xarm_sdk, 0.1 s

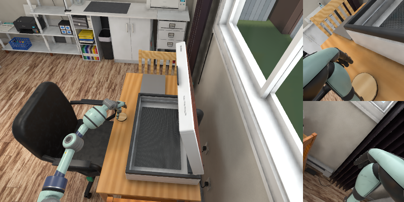R 454 10 406, 0 0 -100, 100 0 0, 96, tips 15 -12 123, 21 106 124, 4 106 125, -13 107 122. L 275 929 66, 0 0 -100, -34 -94 0, 96, tips 15 12 123, 21 -106 124, 4 -106 125, -12 -107 121. Camera 540 50 1173, -3 68 -74, 100 7 3
right.set_servo_cartesian([453.7, 9.7, 405.5, -180.0, 0.0, 89.9])
right.set_gripper_position(850)
right.move_thumb(14.9, -11.9, 123.1)
right.move_index(21.1, 105.6, 124.2)
right.move_middle(3.9, 106.2, 125.3)
right.move_ring(-12.6, 106.7, 121.6)
left.set_servo_cartesian([274.6, 929.3, 65.7, -179.9, 0.0, -20.1])
left.set_gripper_position(850)
left.move_thumb(15.1, 12.3, 122.9)
left.move_index(21.4, -105.7, 123.7)
left.move_middle(3.8, -106.4, 124.9)
left.move_ring(-12.3, -106.6, 121.5)

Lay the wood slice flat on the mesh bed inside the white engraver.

right.set_servo_cartesian([453.4, 9.8, 405.6, -180.0, 0.1, 89.8])
left.set_servo_cartesian([273.6, 927.3, 33.0, -180.0, 0.0, -20.1])
left.move_thumb(14.9, 12.4, 123.4)
left.move_middle(3.7, -106.5, 124.8)
